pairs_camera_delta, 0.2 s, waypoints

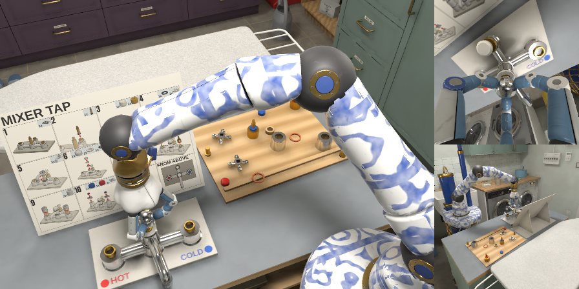R -147 160 847, 3 68 73, 75 46 -46, 29, tips 0 -24 132, 20 10 132, -19 11 131. Base. Camera 853, -3 -68 -73

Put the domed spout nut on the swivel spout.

position x=-2 y=+3 z=+1 rotation rx=+0.0 ry=-0.6 rz=+0.0 grip=-15 thumb thumb_x=+0 thumb_y=+12 thumb_z=-7 index index_x=-17 index_y=-9 index_z=-11 middle middle_x=+15 middle_y=-12 middle_z=-11 | base forward=+0 left=+0 turn_left=+0.0
